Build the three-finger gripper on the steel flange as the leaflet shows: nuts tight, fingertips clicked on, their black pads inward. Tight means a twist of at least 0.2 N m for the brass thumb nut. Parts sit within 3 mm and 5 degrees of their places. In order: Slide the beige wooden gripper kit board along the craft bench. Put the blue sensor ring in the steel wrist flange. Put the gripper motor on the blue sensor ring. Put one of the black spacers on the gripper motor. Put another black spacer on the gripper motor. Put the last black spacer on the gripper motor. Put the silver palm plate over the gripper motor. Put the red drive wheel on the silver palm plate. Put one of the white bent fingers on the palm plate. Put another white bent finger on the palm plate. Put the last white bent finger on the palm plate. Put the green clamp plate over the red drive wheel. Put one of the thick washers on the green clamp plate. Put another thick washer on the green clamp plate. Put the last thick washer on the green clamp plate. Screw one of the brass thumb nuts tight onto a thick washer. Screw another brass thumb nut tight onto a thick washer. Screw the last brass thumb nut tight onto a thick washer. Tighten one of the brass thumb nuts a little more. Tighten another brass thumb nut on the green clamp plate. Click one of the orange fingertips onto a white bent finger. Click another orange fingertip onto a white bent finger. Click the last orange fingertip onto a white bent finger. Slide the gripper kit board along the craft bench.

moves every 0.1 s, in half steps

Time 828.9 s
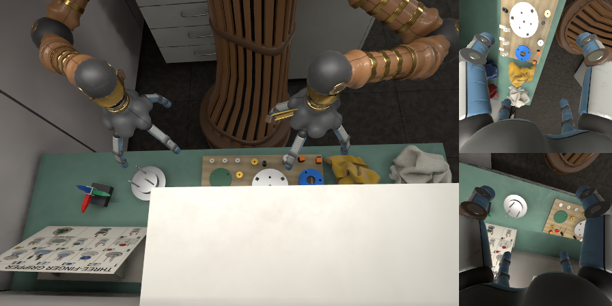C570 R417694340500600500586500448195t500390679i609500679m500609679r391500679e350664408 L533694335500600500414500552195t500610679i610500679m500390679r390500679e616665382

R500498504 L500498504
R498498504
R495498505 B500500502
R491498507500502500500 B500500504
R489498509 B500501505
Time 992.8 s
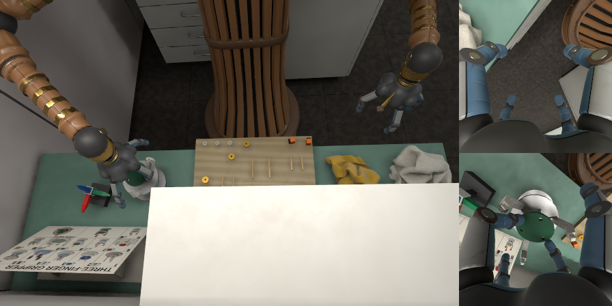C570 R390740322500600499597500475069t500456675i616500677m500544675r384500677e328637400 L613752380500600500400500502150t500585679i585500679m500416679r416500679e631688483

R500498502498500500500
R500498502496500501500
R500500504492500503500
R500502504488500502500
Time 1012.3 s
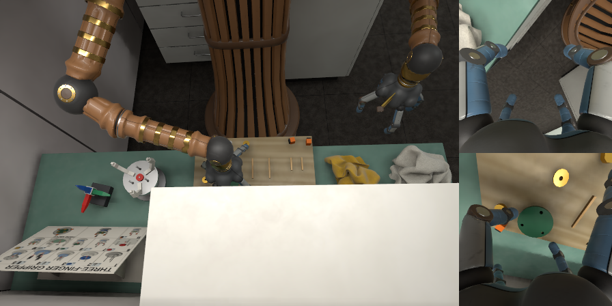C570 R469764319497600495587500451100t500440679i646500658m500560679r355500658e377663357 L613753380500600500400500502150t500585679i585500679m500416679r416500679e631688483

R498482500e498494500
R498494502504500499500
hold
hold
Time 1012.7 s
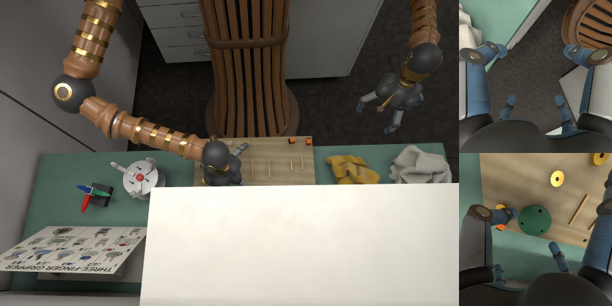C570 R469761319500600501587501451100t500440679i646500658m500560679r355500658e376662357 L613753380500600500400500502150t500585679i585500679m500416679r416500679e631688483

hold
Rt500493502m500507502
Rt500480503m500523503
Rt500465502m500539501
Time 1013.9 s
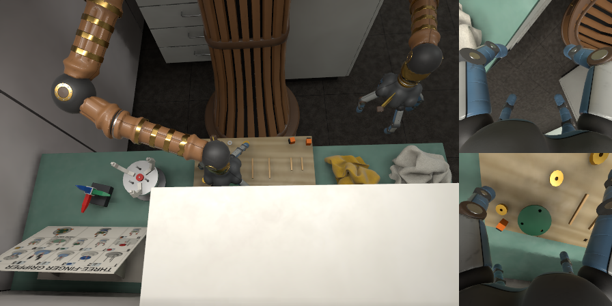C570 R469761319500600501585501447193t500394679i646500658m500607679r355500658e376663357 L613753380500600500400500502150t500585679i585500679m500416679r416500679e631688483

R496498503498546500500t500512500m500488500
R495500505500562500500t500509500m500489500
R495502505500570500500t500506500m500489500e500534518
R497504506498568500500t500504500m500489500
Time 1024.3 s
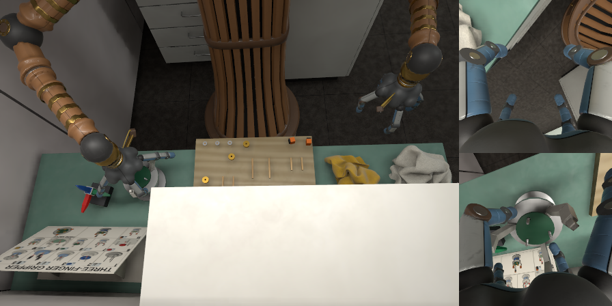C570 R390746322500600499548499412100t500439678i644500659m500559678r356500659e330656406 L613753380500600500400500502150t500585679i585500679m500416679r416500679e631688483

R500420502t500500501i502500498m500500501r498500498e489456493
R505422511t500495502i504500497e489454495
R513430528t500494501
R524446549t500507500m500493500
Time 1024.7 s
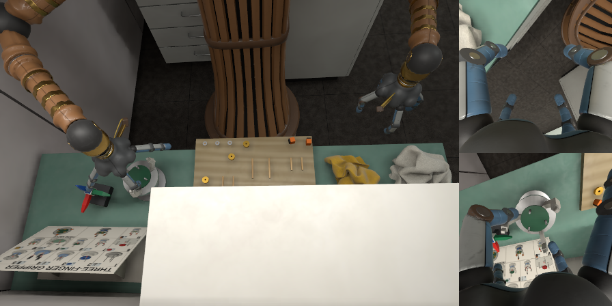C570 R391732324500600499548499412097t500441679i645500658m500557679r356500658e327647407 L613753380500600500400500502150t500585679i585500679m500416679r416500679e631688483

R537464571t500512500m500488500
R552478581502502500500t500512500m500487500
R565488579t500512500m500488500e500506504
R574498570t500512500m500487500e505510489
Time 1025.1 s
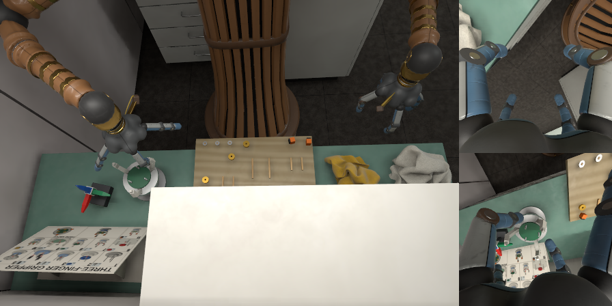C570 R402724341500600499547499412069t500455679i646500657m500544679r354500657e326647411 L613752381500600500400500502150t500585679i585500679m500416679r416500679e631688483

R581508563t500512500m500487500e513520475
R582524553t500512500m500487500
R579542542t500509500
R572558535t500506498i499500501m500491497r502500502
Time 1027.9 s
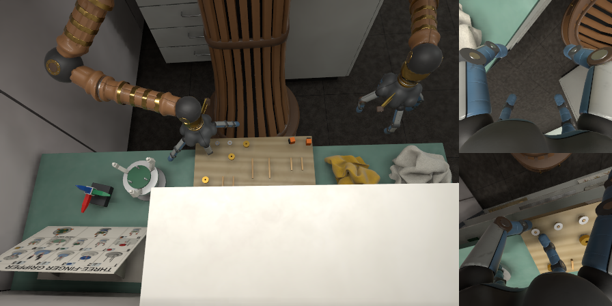C570 R446771360500600501546501411025t500478679i646500657m500522679r354500658e350682395 L613753380500600500400500502150t500585679i585500679m500416679r416500679e631688483

Rt500505500m500495500
Rt500505500m500495500
Rt500505500m500495500
Rt500505500m500494500
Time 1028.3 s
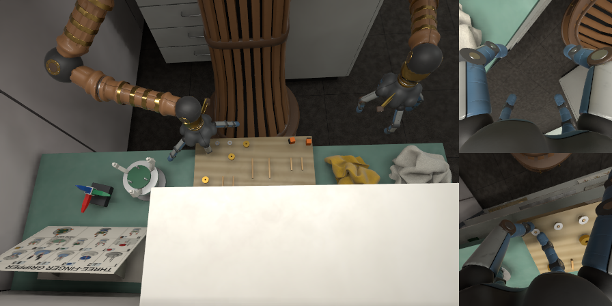C570 R446770360500600500546501411014t500484679i646500657m500517679r354500658e350681395 L613753380500600500400500502150t500585679i585500679m500416679r416500679e631688483

Rt500503498i499500501m500496497r501500501
Rt500505496i496500503m500492495r505500504
Rt500508494i493500506m500487492r508500506
Ri492500506m500488493r508500506
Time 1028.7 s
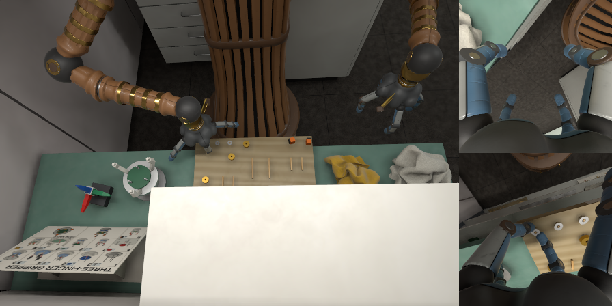C570 R446771360500600501546501411012t500485678i642500661m500516679r359500661e350682395 L613753380500600500400500502150t500585679i585500679m500416679r416500679e631688483

Ri492500506r508500506
Ri492500506r508500506
Ri492500505r508500505
Rt500508496i492500505r508500505
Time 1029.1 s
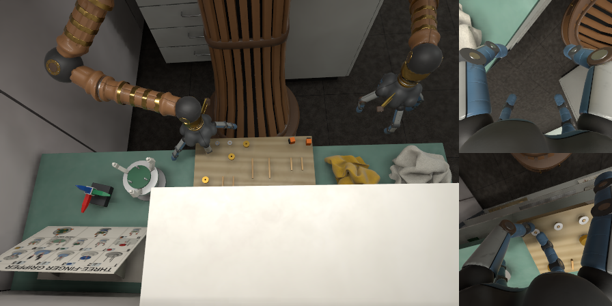C570 R446771360500600501546501411011t500485678i632500668m500516678r369500668e350682395 L613753380500600500400500502150t500585679i585500679m500416679r416500679e631688483

Ri492500505r508500505
Ri492500505r508500505
R498488502i491500505r509500504
R498474502r508500504
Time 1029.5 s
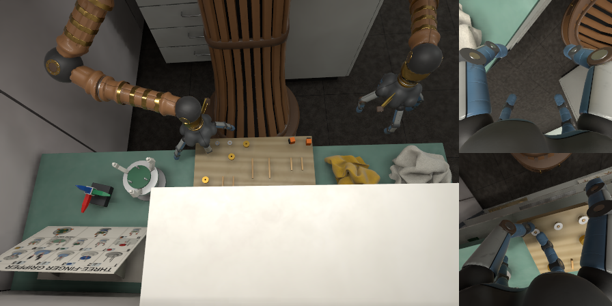C570 R446770360500600501546501411012t500484678i622500674m500516678r379500674e350681395 L613753380500600500400500502150t500585679i585500679m500416679r416500679e631688483

R500464502i495500502r506500503
R500462502i496500502
R500474502
hold
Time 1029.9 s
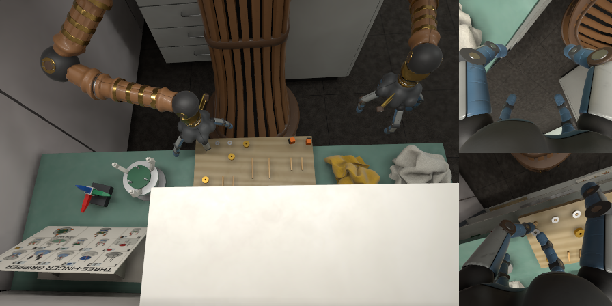C570 R446763360500600500546501411012t500484678i616500677m500516678r385500677e349679394 L613753380500600500400500502150t500585679i585500679m500416679r416500679e631688483

hold
hold
R486474498
R472444495
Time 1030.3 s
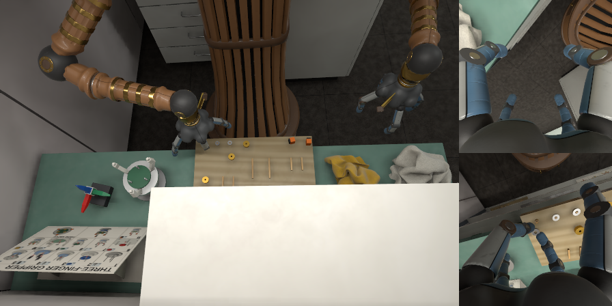C570 R444759360500600500546501411012t500484678i616500677m500516678r385500677e348678394 L613753380500600500400500502150t500585679i585500679m500416679r416500679e631688483

R463424493e465452504
R459416493e463444505
R457412489e463446509
R455412488500500500500e466446512
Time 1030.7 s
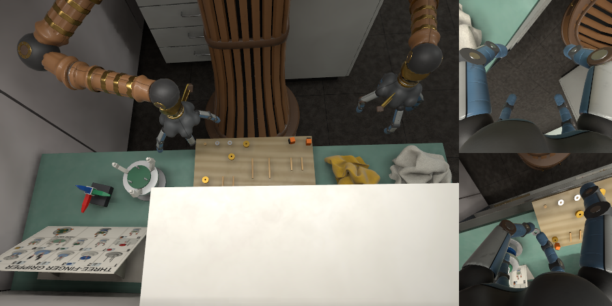C570 R435740357500600500546500411011t500484678i616500677m500516678r385500677e340667396 L613753380500600500400500502150t500585679i585500679m500416679r416500679e631688483

R450416484e466444514
R445420475e464442518
R436434464
R427450455
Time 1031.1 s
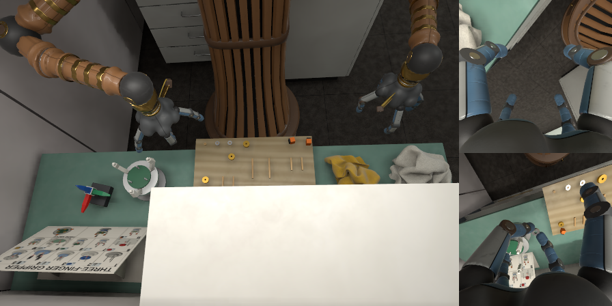C570 R422724351500600500546500411011t500484678i616500677m500516678r385500677e332654401 L613753380500600500400500502150t500585679i585500679m500416679r416500679e631688483

R422470446
R423486440500500500500
R425502436
R430514433e496488503
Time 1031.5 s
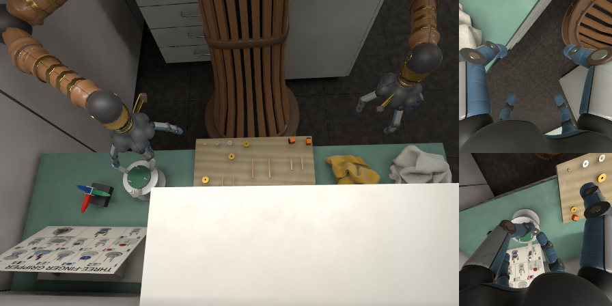C570 R406722337501600501546500411011t500484678i616500677m500516678r385500677e328649406 L613752380500600500400500502150t500585679i585500679m500416679r416500679e631688483

R444532432m499489495e503498490
R458550434e512516481
R475564440e519530476
R488570450e521530474
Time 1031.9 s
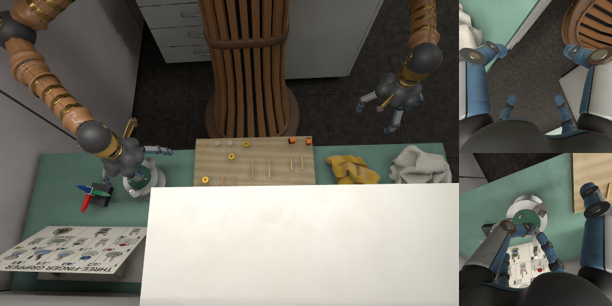C570 R397734322501600501546501411012t500485678i616500677m500516679r385500677e330651403 L613752380500600500400500502150t500585679i585500679m500416679r416500679e631688483

R498562469
R500544484
R500522496
hold
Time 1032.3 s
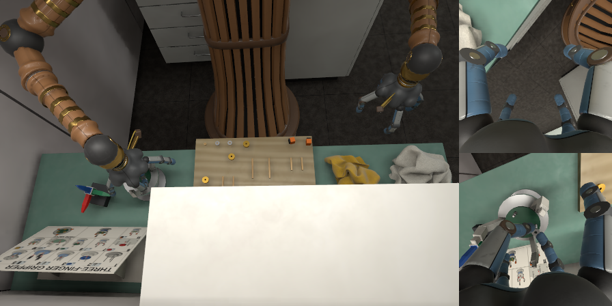C570 R397742319500600501546500411012t500485678i616500677m500516679r385500677e333656400 L613753380500600500400500502150t500585679i585500679m500416679r416500679e631688483

hold
hold
R502504500
R504508500498500500500m500488493
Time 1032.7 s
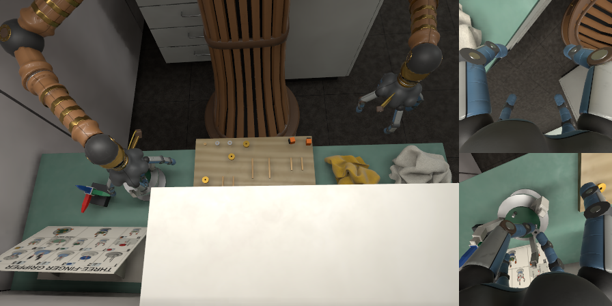C570 R397743319500600500546500411012t500485678i616500677m500516679r385500677e333656400 L613753380500600500400500502150t500585679i585500679m500416679r416500679e631688483

R504508502
R502508502
R500508502
R500510502
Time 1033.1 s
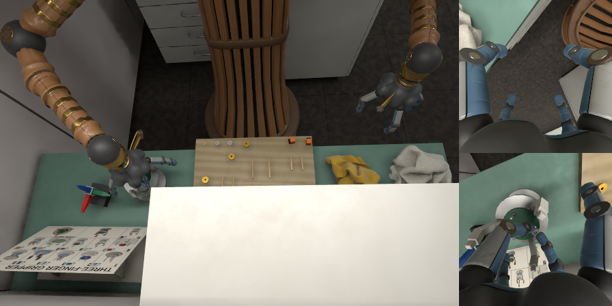C570 R398745319500600499546499411011t500484679i616500677m500515678r385500677e334658400 L613752380500600500400500502150t500585679i585500679m500416679r416500679e631688483

R500512502
R500514502
hold
hold
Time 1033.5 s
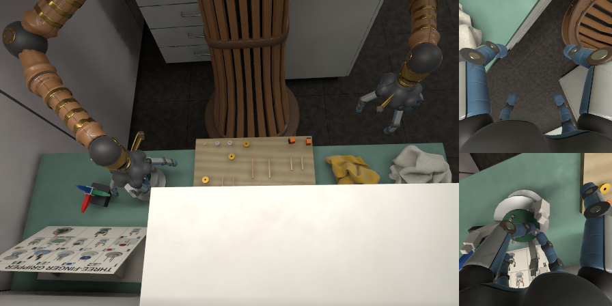C570 R398747319500600500546499411011t500485678i616500677m500516679r385500677e334659400 L613752380500600500400500502150t500585679i585500679m500416679r416500679e631688483

R500502502
hold
Rt500506497m501491495
Rt500502499m500497499
Rt500499500m500501500
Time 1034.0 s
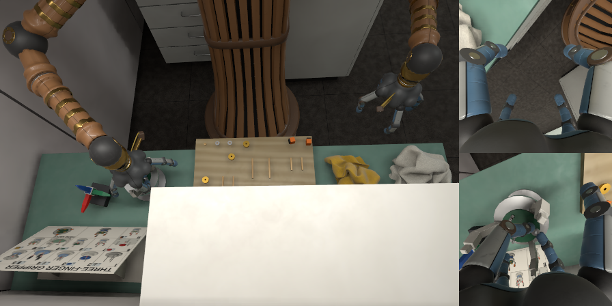C570 R398747319500600500546499411012t500485678i616500677m500516679r385500677e334659400 L613753380500600500400500502150t500585679i585500679m500416679r416500679e631688483

Rt500498500
Rt500498500m500502500
Rt500497500m500502500
Rt500493501i506500497m500506500r494500497
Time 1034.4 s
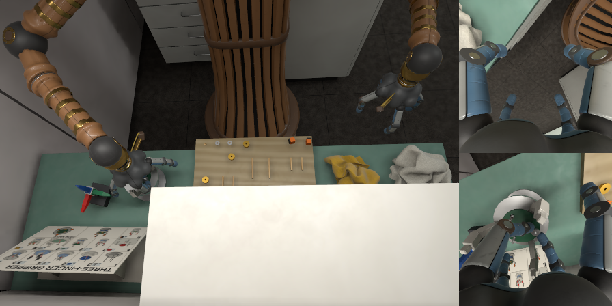C570 R398747319500600499546499411016t500482678i616500677m500519679r385500677e334659400 L613753380500600500400500502150t500585679i585500679m500416679r416500679e631688483

Rt500492501i517500491r483500491
Rt500492501i519500489r480500488
Rt500493502i516500490r481500488
R500496504t500494502i512500491r486500490
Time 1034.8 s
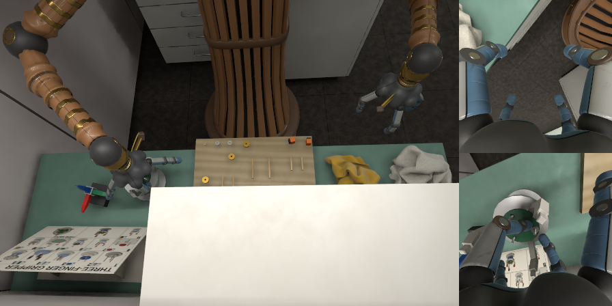C570 R398747319500600499546499411028t500476678i637500665m500523679r361500664e334659400 L613753380500600500400500502150t500585679i585500679m500416679r416500679e631688483

R499476506i510500492r491500493
R500452512t500496501i507500494m500501500r496500496e488472500
R504432529t500502500i504500496r497500497
R510426548m500501500r496500497
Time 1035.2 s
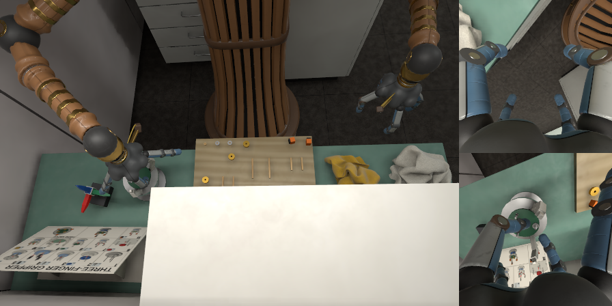C570 R399736323500600499546499411031t500473679i643500660m500524679r358500661e332654402 L613753380500600500400500502150t500585679i585500679m500416679r416500679e631688483

R521430559i502500498
R538440565t500502500i505500496r497500497
R556458566e498488498
R569476563i502500498e508498483
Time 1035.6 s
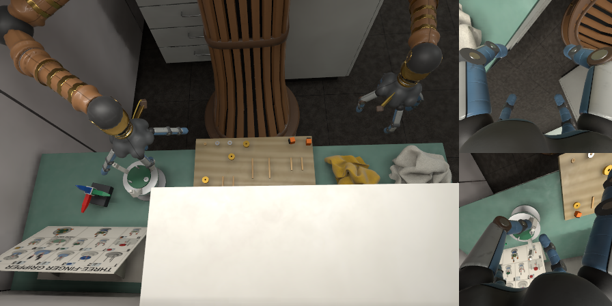C570 R408725337500600498546499411029t500475679i646500657m500524679r354500657e329650406 L613752381500600500400500502150t500585679i585500679m500416679r416500679e631688483

R577488560e518512472
R581498559e522520467
R584510557e529526459
R582520553
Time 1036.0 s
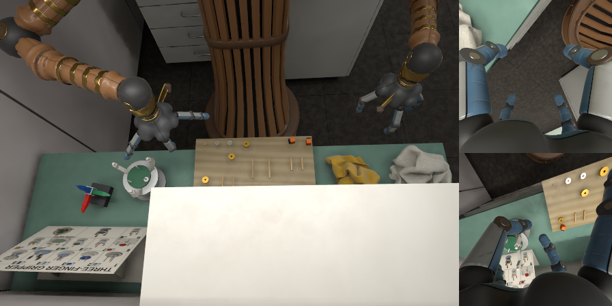C570 R426725349500600499546499411029t500476679i645500658m500524679r354500657e333653399 L613753380500600500400500502150t500585679i585500679m500416679r416500679e631688483

R577534546
R574546540
R568560533
R562570524
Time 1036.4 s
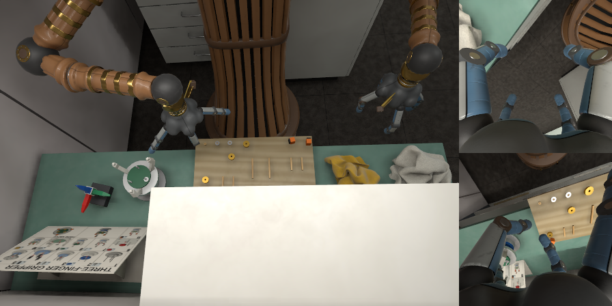C570 R442737356500600499546500411029t500476679i645500658m500524679r354500657e342664391 L613753380500600500400500502150t500585679i585500679m500416679r416500679e631688483

R554576517
R551580514e543548481
R549578514e542544483
R545572514
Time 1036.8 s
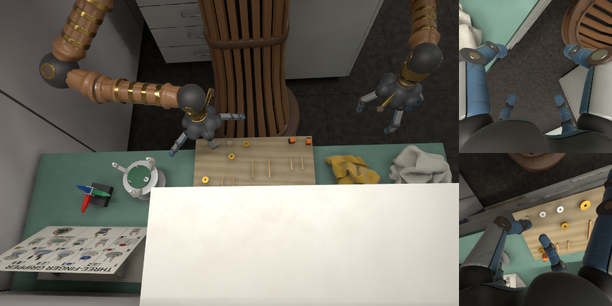C570 R454755359500600500546500411029t500476679i645500658m500524679r354500657e352676386 L613753380500600500400500502150t500585679i585500679m500416679r416500679e631688483

R537558511
R525542507
R513522506
hold
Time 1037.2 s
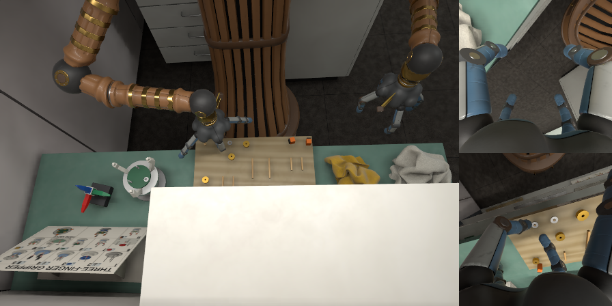C570 R459763360500600500546500411029t500476679i645500658m500524679r354500657e358682385 L613753380500600500400500502150t500585679i585500679m500416679r416500679e631688483

hold
hold
hold
hold
R496512501
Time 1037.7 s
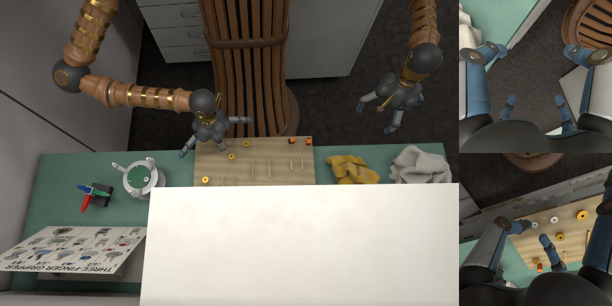C570 R459763360500600499546499411029t500476679i645500658m500524679r354500657e358682385 L613753380500600500400500502150t500585679i585500679m500416679r416500679e631688483

R496524501502500500500
R496528501
R498524502
R498520502
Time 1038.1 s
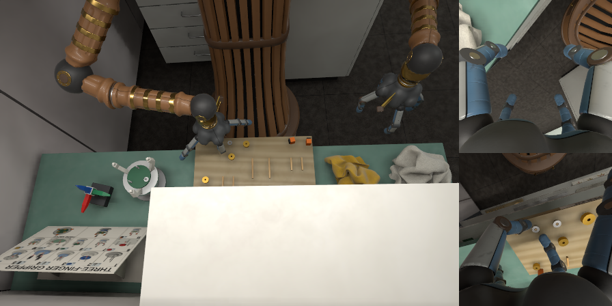C570 R458768360500600501546501411029t500476679i645500658m500524679r354500657e359684386 L613753380500600500400500502150t500585679i585500679m500416679r416500679e631688483

R498516502
R498510502
hold
hold
Rt500506500m500495500
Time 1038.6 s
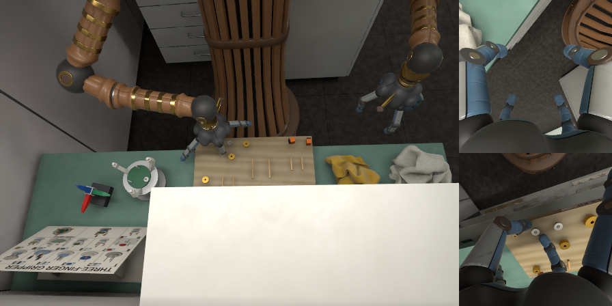C570 R458771360500600500546500411029t500476679i645500658m500524679r354500657e359685387 L613753380500600500400500502150t500585679i585500679m500416679r416500679e631688483

hold
R498500502t500506500m500495500
Rt500506500m500494500
Rt500506500m500495500
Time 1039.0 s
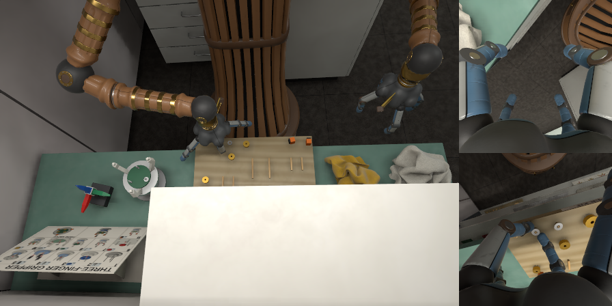C570 R458771360500600500546500411016t500483679i645500658m500519679r354500657e359685387 L613753380500600500400500502150t500585679i585500679m500416679r416500679e631688483

Rm500494500
Rt500503498m500495497r501500501
Rt500506495i495500504m500491494r506500505
Rt500509494i492500506m500487492r507500506
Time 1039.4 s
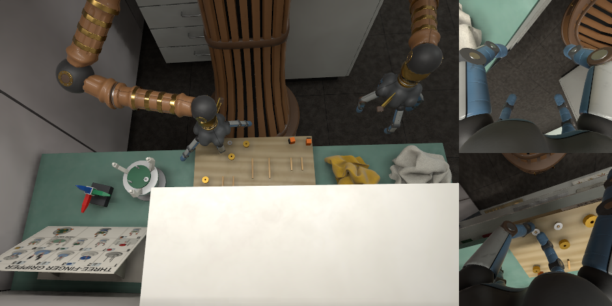C570 R458771360500600500546500411012t500485679i644500659m500517679r356500659e359685387 L613753380500600500400500502150t500585679i585500679m500416679r416500679e631688483

Ri492500506m500488493r508500506
R498492502i492500506r508500506
R498482502i492500506r508500506
R498470502i492500505r508500505
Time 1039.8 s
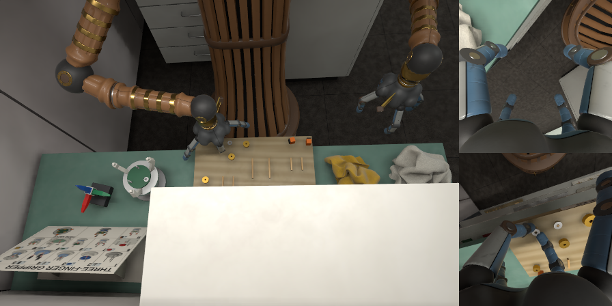C570 R458769360500600500546500411011t500485679i634500667m500516679r366500667e358684387 L613753380500600500400500502150t500585679i585500679m500416679r416500679e631688483

R498460502i492500505r508500505
R500466502i492500505r508500505
R500484502i492500505r508500505
Ri491500504r509500505
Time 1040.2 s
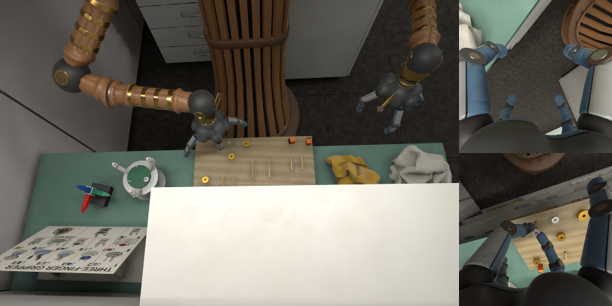C570 R458763360500600500546500411011t500485679i624500673m500516679r376500673e358682386 L613753380500600500400500502150t500585679i585500679m500416679r416500679e631688483

hold
Ri495500502r504500502
R490486503r503500501e490486497
R474464501
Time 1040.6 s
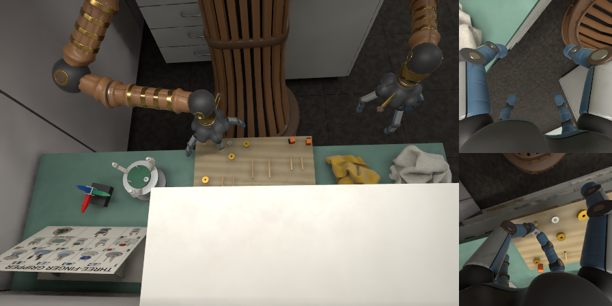C570 R458762360500600500546500411011t500485679i617500676m500516679r382500676e357681385 L613753380500600500400500502150t500585679i585500679m500416679r416500679e631688483

R460442499
R449426502
R443418501500502500500
R441418501
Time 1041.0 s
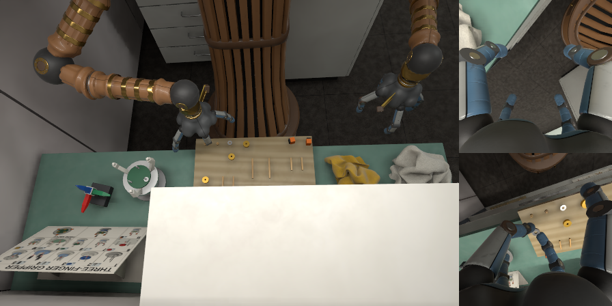C570 R447746360500600500546500411011t500485679i616500676m500516679r384500677e347672389 L613753380500600500400500502150t500585679i585500679m500416679r416500679e631688483

R440420498
R436422496e452438526
R431428491
R423438484500502502500
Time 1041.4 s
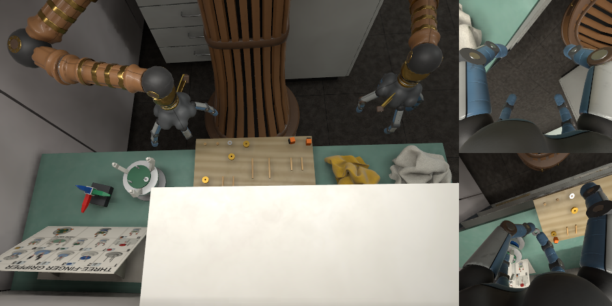C570 R434729359500600500545499411011t500485679i616500676m500516679r384500677e336659397 L613753380500600500400500502150t500585679i585500679m500416679r416500679e631688483

R416452479
R411466473
R407480466
R406492462500502500500
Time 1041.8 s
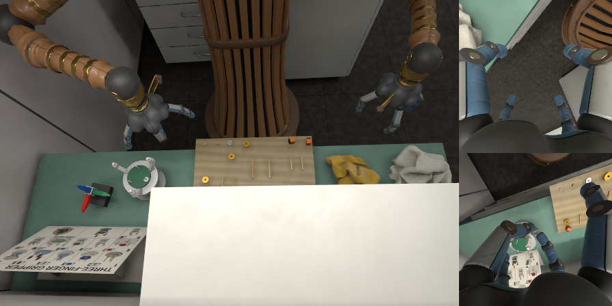C570 R417721354500600499545499411011t500485679i616500676m500516679r384500677e327650410 L613753380500600500400500502150t500585679i585500679m500416679r416500679e631688483

R408502462e478474546
R412510459
R421524452500502502500
R434542447
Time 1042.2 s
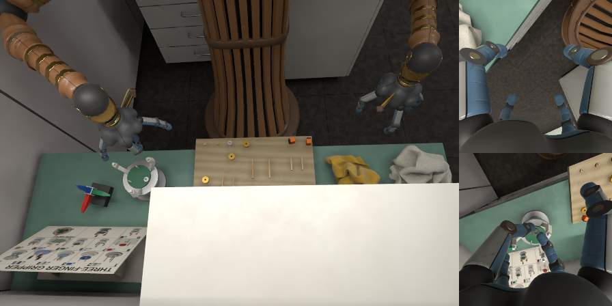C570 R395724343501600500544500410011t500485679i616500676m500516679r384500677e323647418 L613752380500600500400500502150t500585679i585500679m500416679r416500679e631688483

R454558448
R476568449
R491566461498502502500e517530474
R499552478e512522483
